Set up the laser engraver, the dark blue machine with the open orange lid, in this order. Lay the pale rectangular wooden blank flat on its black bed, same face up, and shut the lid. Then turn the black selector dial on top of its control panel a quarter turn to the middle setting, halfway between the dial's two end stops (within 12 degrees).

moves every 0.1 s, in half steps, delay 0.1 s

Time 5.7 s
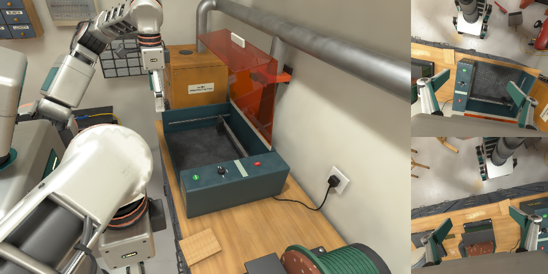C538 R472607295500600500470500595144e441555217 L459589416500600500469500595144e397554464

hold
L504506493
L509516480501498498500
L519534458502498496500
L529554434503496495500
L536572415504496493500
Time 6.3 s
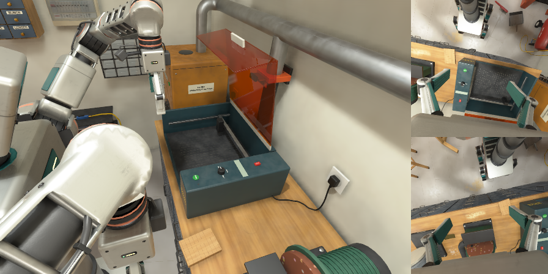C538 R472607295500600500470500595144e441555217 L460591414501600500469500595144e399555464

L540584403503494490500
L543588401503494490500
L547590402504494489500
L547592402501494489500
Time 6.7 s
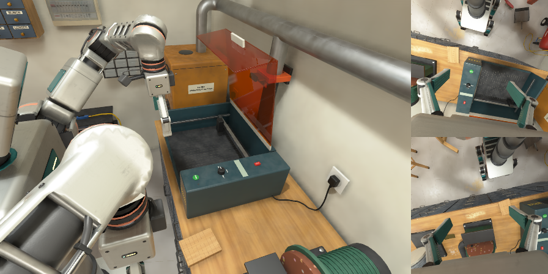C538 R472607295500600500470500595144e441555217 L466603400504600503466499594144e409560459

L546594400501496489500
L547594398501496489500
L546592400502494488500
L545592401504494489500
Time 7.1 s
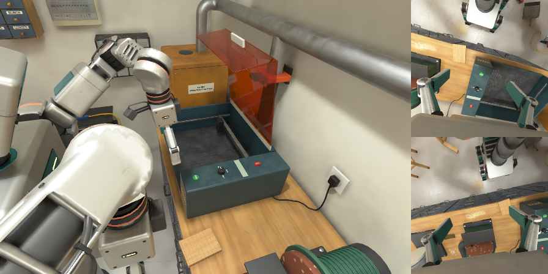C538 R472607295500600500470500595144e441555217 L473617385509599505463499593144e421565451

L545594406502494488500
L545598410501496489500e565554431
L544606415501496489500e563562432
L544614424503496490500e559566434
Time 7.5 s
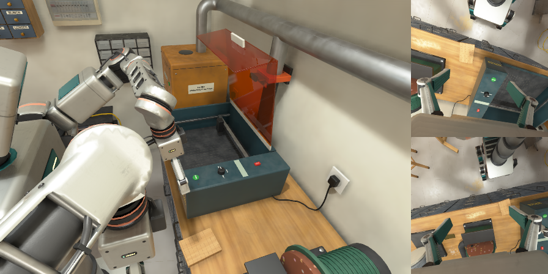C538 R472607294500600500470500595144e441555217 L480632370515599508460499592144e432571440

L542620432503496490500
L541628442502496492500
L540638456
L537644470498498495500
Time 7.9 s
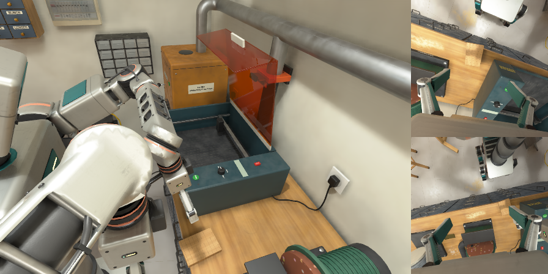C538 R472607294500600500470500595144e441555217 L486650358519598510458499591144e441581429

L532644483
L526638494500500496500e526590489
L523634504500500496500
L518618508
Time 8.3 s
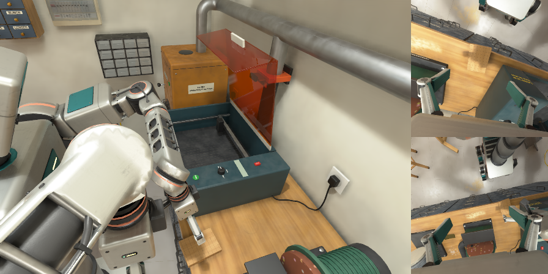C538 R472608294500600500470500595144e441555217 L491672354520597510457500590144e446594425

L514594508
L509562505
L505534503
hold
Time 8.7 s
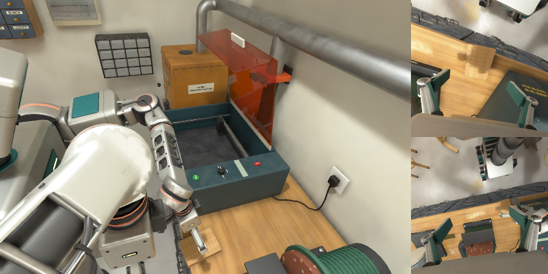C538 R472607295500600500470500595144e441556217 L494688355521597510457500590144e448605424

hold
L500502500
hold
hold
L501508498
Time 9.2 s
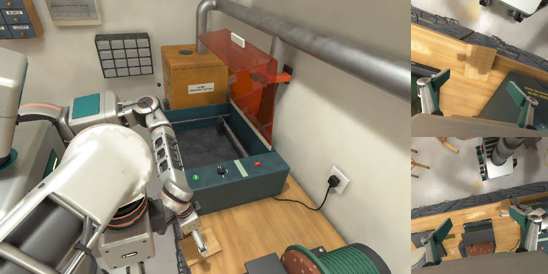C538 R472607295500600500470500595144e441556217 L494690355522597510457500590144e449606424

L503520499
L507542499
L512564500
L513578501
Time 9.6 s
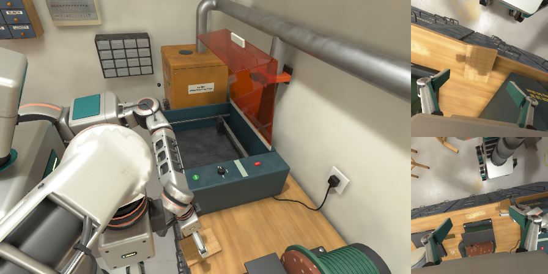C538 R472607294500600500470500595144e441556217 L495693355522597510457500590144e449608424

L513580501500498500500
L509574500
L507566499
L505556498e500544496
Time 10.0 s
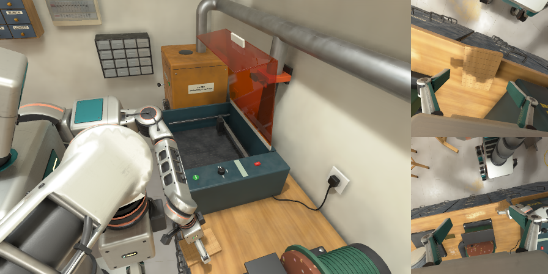C538 R472607295500600500470500595144e441556217 L497705355521597511456500590144e450615422

L505548498
L503536499
hold
hold
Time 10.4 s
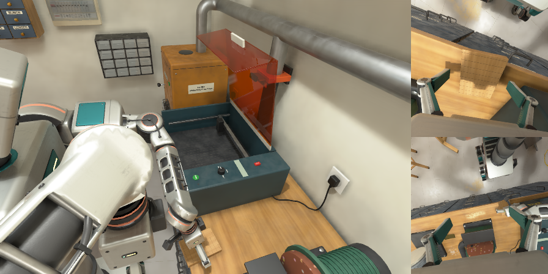C538 R472607295500600500470500595144e440556217 L497713355521597511456500590144e450621420

L500502500500500500460
L500500500500500500460
L500500500500500500460
hold
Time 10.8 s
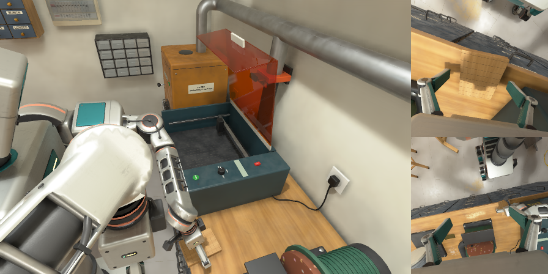C538 R472607295500600500470500595144e440556217 L497713355521597511456500590138e450622420

L500500500500500500460
L500500500500500500460
L500500500500500500460
L500500500500500500490
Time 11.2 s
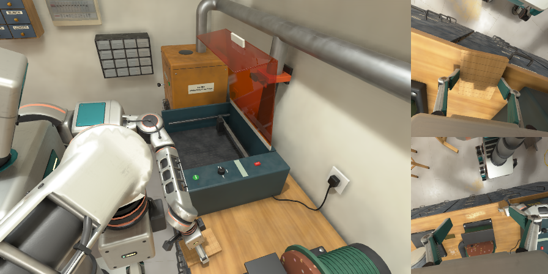C538 R472607295500600500470500595144e440556217 L497713355521597511456500590100e450622420

L500500500500500500490
L500500500500500500490
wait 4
L500486500
L500468500
L499440497
L499414497
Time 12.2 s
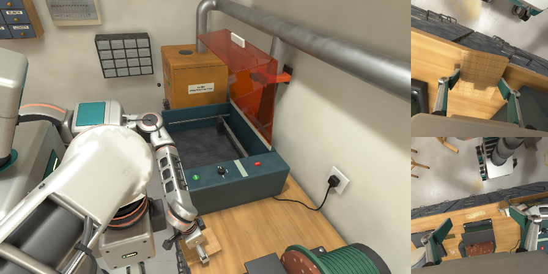C538 R472608295500600500470500595144e440556217 L497711355521597511456500590100e450621421

L496394498
L496382503500502500500
L495374504
L493372508e489422517
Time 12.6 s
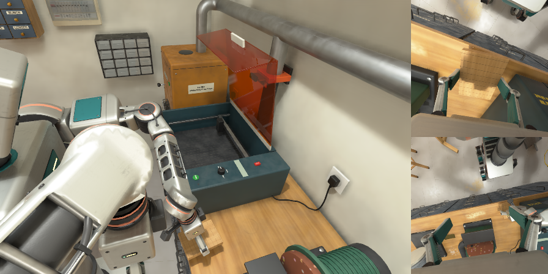C538 R472607294500600500470500595144e440556217 L497695355522597510457500590100e449611422

L495374509
L497382510502502501500
L501404507
L502428505
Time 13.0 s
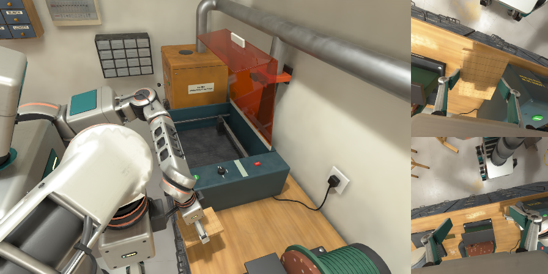C538 R472607295500600500470500595144e441555217 L496676356522597510458500591100e447599425

L503456504
L501476503
hold
hold
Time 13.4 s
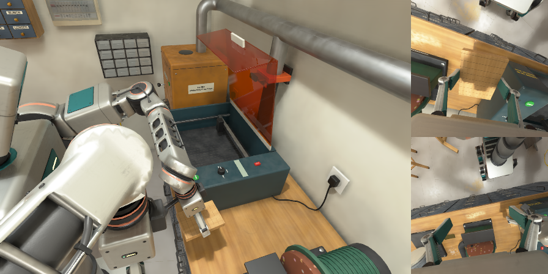C538 R472608295500600500470500595144e441555217 L497669357522597510458500591100e446593425

hold
L500500500
L499498502
L500486512
L500470525498502499500
L503448549
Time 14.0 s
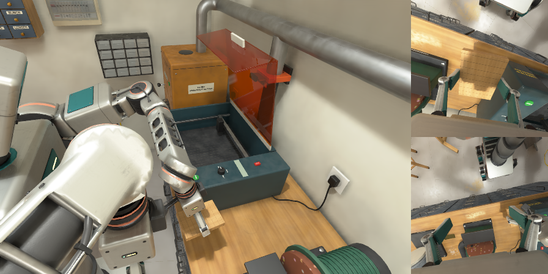C538 R472607294500600500470500595144e441555217 L497668357522597511458500591100e446593425

L503432577500504500500
L508426602500504500500
L509432621502504501500e455466594
L506446634502504501500
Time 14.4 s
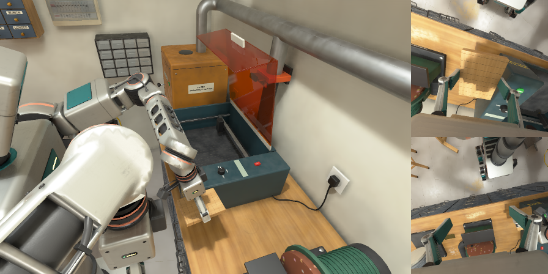C538 R472607294500600500470500595144e441555217 L497660367522597509460500591100e442588434

L503462643502504501500
L501478647500504500500
L498488649500504500500
L495494650500504500500
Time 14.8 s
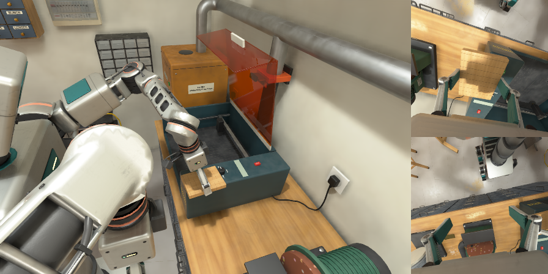C538 R472608294500600500470500595144e441555217 L498652388523597509462500592100e434584450

L497494651502504501500
L500494650502504501500
L502496650502504501500
L505502649502504501500
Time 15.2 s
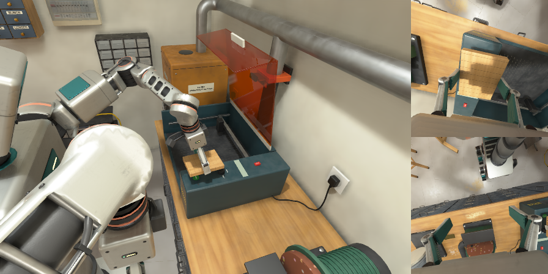C538 R472607295500600500470500595144e441555217 L498652412523597508464500593100e424585466

L502510650502504501500
L503518648500504500500
L503528643500504500500
L503544636
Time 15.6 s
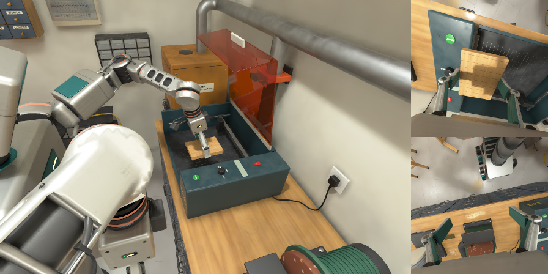C538 R472607295500600500470500595144e441555217 L499653435522597508467500594100e414587476

L502560629
L503578620503502499500
L504592609
L505606599
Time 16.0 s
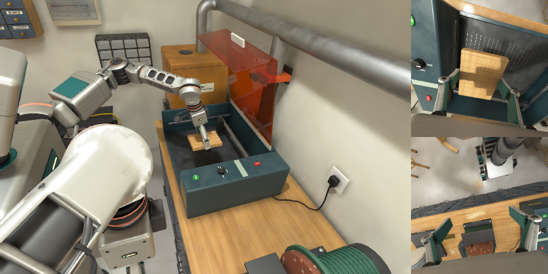C538 R472607295500600500470500595144e441555217 L500661455522597507468500595100e408594484

L503616591501502498500
L501622585
L498626586
L503624582
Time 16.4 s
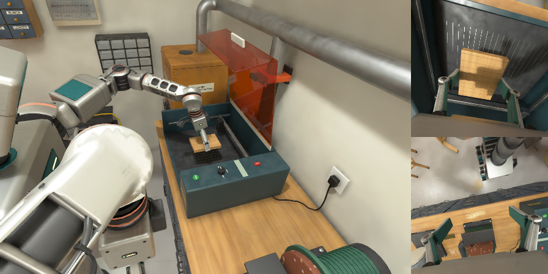C538 R472607295500600500470500595144e441555217 L501678470523597507469500595100e405603487

L507616575
L507600554
L505582532
L500564516
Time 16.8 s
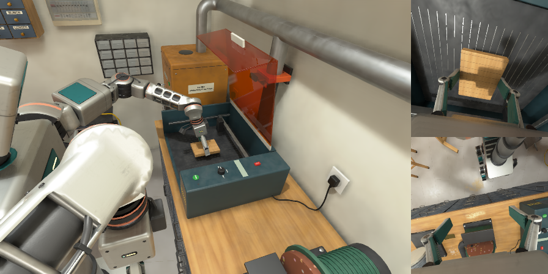C538 R472607295500600500470500595144e441555217 L501697482523597507469500595100e405613489

L499550506
L497532501
hold
L498506499
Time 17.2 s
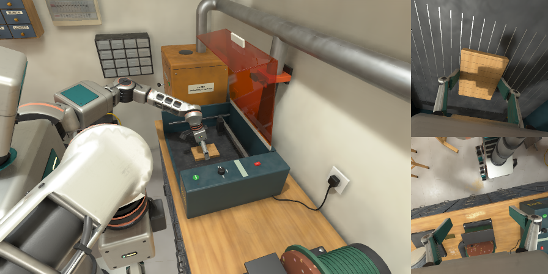C538 R472607295500600500470500595144e441555217 L501706484523597508469500595100e406618488

hold
hold
L500508500500500500529
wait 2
L500504500
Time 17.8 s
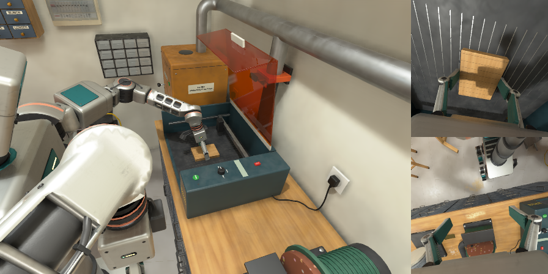C538 R472607294500600500470500595144e441555217 L501706484523597507469500595104e406618488

hold
hold
L500488500
L498474499
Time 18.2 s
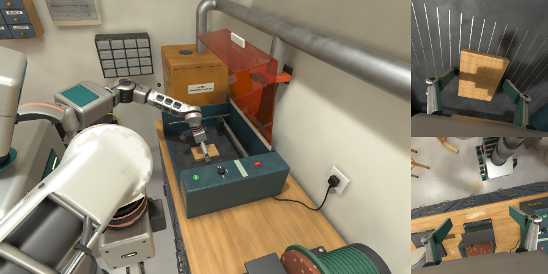C538 R472607294500600500470500595144e441555217 L501707484523597508469500595129e406618488

L496446498
L491418495
L482392492502500496503
L469374490502502492500
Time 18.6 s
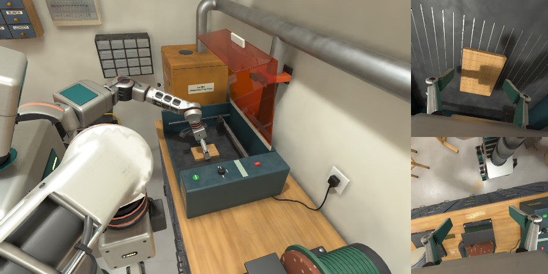C538 R472607295500600500470500595144e441555217 L501700484523597508469500595129e405615489

L458366486504502489507
L450366484503500486500
L446368482504500484503
L443370483504500484500
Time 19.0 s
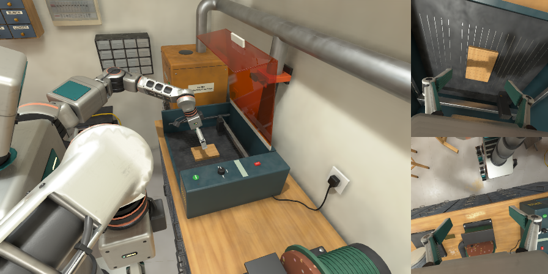C538 R472607295500600500470500595144e441555217 L495680482529595509470500595136e395606493

L447368485504500484500
L454366488506500485500
L465364490505500482504
L474360490505500482500
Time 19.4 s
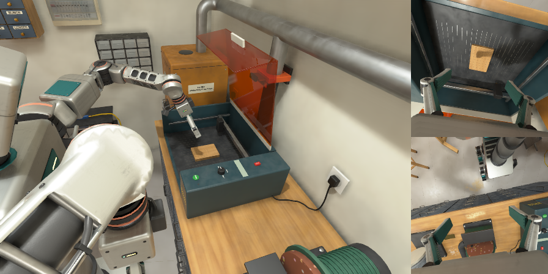C538 R472607295500600500470500595144e441555217 L487660479538592512470500595139e382600497

L479356493506500481500
L480352496507500479500
L481352497507500479500
L485352499508500477500
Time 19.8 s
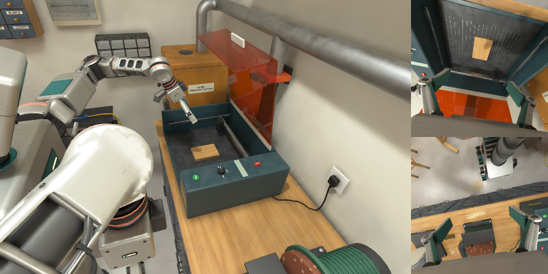C538 R472607295500600500470500595144e441555217 L483638478547587515470500595143e374595497

L492354498508500477500
L498352495508500477500
L503350495508500477500
L505350496508500477500
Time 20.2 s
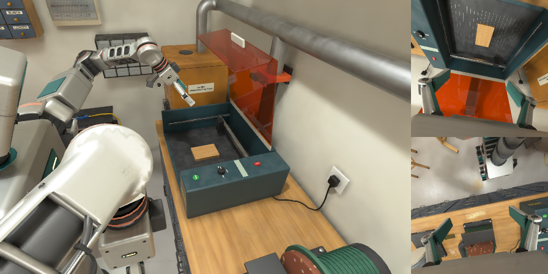C538 R472607295500600500470500595144e441555217 L481615478558579518470500595143e370591497

L505352498509498475500
L500356500509498475500
L504354502509500475500
L511354506507500474500
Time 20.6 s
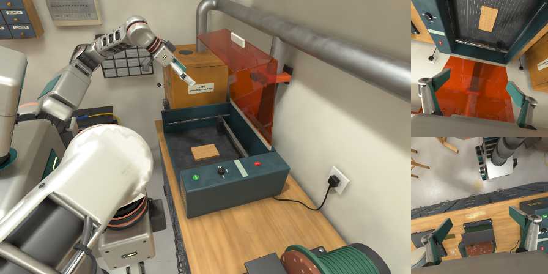C538 R472607295500600500470500595144e441555217 L482592478567571522470500595143e370584494

L527354513507500474500
L546360521508500473500e526454473
L570374527510500474500
L594394529509500475500
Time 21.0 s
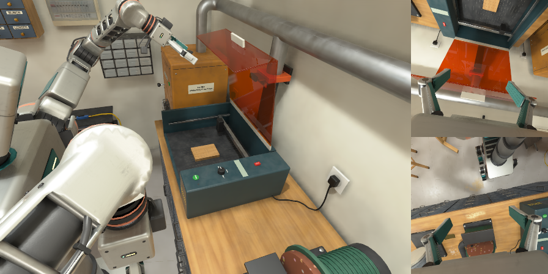C538 R472607294500600500470500595144e441555217 L485570479576560524470500595143e372578491

L611418531508500477500
L619440533507500479500
L610460533507500483500
L589476529505498487500
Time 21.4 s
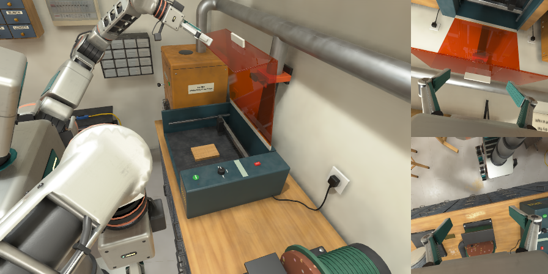C538 R472607294500600500470500595144e441555217 L500555483583550526470500595143e381572486

L562486520503498490500
L534494512
hold
hold
